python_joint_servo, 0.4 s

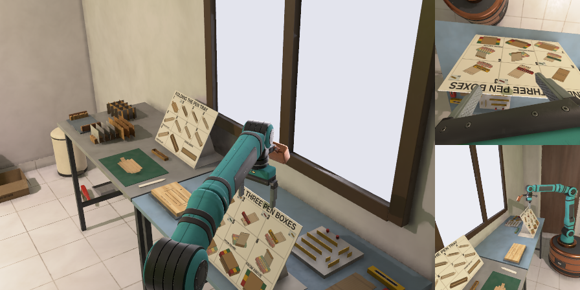R joints -15 0 86 0 95 15, 625 152 299, 0 0 -100, 0 100 0, 110. Base. Camera -474 -569 1115, 71 56 -43, 62 -79 -2
arm.servo_j([-0.263, -0.009, 1.497, 0.000, 1.653, 0.263])
arm.gripper.move(0.110)
base.move(0.000, 0.000, 0.000)

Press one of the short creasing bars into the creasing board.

base.move(0.026, 0.126, -0.151)
